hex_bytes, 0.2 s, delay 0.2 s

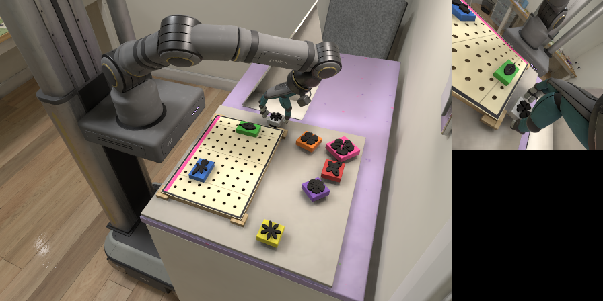R 96 568 693, 0 100 0, -84 0 54, 48, tips 13 9 105, 18 69 105, 4 70 105. Camera 608, -5 70 71, 100 7 0

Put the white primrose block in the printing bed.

8088038067FF8007F27A37FE8248008017CA8007FE7D3801
